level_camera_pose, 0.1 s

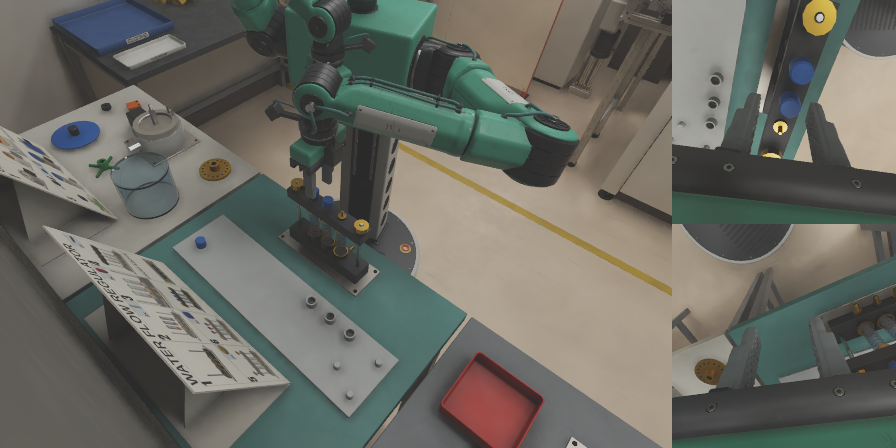R -8 575 844, 0 100 0, 56 0 -83, 44. L -22 596 626, 0 100 0, 59 0 80, 42. Camera 826, 2 75 66, 100 -2 0
R498644461500600500556500417044 L494649407500600500559500580042

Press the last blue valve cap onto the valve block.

L482652407500600500537500593042
